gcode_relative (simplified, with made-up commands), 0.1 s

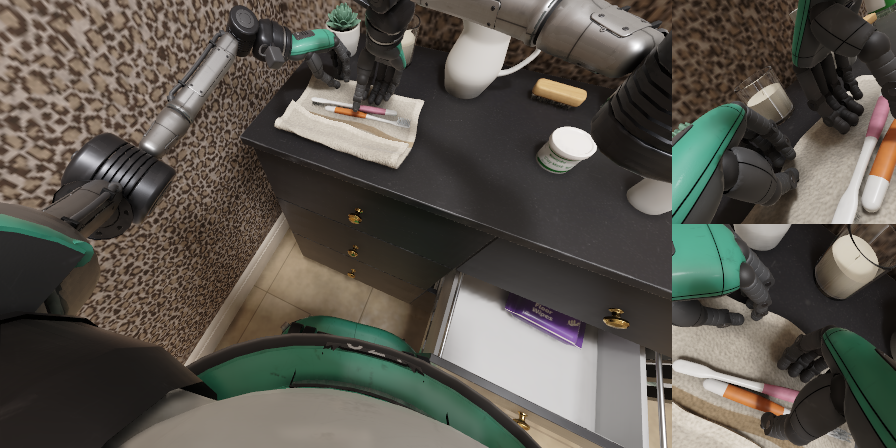R 604 90 881, -31 21 -93, 92 -17 -34, 49, tips 15 15 125, 21 79 125, 4 79 126, -13 79 122, -28 81 109. L 674 155 870, 17 -42 -89, -62 66 -43, 8, tips 15 -37 124, 21 -59 125, 4 -60 125, -12 -60 122, -28 -62 110. Base. Head 14 55. Camera 132 17 1249, 42 14 -89, 24 -97 -4

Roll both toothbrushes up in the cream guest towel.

T1 G91 G1 X-1.5 Y0.7 Z-0.3 A0.0 B0.0 C0.0 S49.4
T2 G91 G1 X0.0 Y0.0 Z0.0 A0.0 B0.0 C0.0 S18.3
